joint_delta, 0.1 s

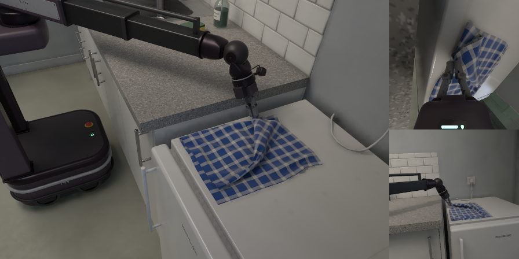R joints 54 243 243 -4 -63 101, 654 -865 885, 21 -40 -89, 38 -81 46, 2. Torso joints 559. Camera 152 -1450 1473, 34 67 -66, 90 -43 3

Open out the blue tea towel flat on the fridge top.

R501504504506460496498
